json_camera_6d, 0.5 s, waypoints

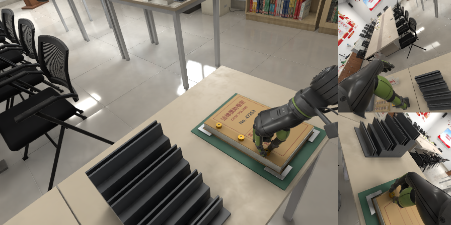R 259 98 612, 16 74 66, -97 -1 24, 0, tips 5 37 124, 25 55 125, 7 45 69, -10 41 62, -21 40 57. L -145 -108 197, 16 73 66, 83 26 -49, 96, tips 15 12 123, 21 -106 124, 4 -106 125, -13 -107 122, -28 -104 102. Camera 567, -16 -73 -66
{"right": {"position": [0.259, 0.098, 0.612], "rotation": [-0.179, 0.677, -0.714, -0.971, -0.005, 0.239], "gripper": 0.000, "thumb": [0.005, 0.037, 0.124], "index": [0.025, 0.055, 0.125], "middle": [0.007, 0.045, 0.069], "ring": [-0.010, 0.041, 0.062], "little": [-0.021, 0.040, 0.057]}, "left": {"position": [-0.145, -0.108, 0.197], "rotation": [0.530, -0.629, 0.568, 0.832, 0.256, -0.493], "gripper": 0.096, "thumb": [0.015, 0.012, 0.123], "index": [0.021, -0.106, 0.124], "middle": [0.004, -0.106, 0.125], "ring": [-0.013, -0.107, 0.122], "little": [-0.028, -0.104, 0.102]}}

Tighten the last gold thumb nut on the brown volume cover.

{"right": {"position": [0.259, 0.098, 0.612], "rotation": [-0.179, 0.677, -0.714, -0.971, -0.005, 0.239], "gripper": 0.000, "thumb": [0.019, 0.048, 0.120], "index": [0.020, 0.044, 0.120], "middle": [0.007, 0.045, 0.068], "ring": [-0.010, 0.041, 0.061], "little": [-0.021, 0.040, 0.057]}, "left": {"position": [-0.145, -0.108, 0.197], "rotation": [0.530, -0.630, 0.568, 0.832, 0.256, -0.492], "gripper": 0.096, "thumb": [0.015, 0.012, 0.123], "index": [0.021, -0.106, 0.124], "middle": [0.004, -0.106, 0.125], "ring": [-0.013, -0.107, 0.122], "little": [-0.028, -0.104, 0.102]}}
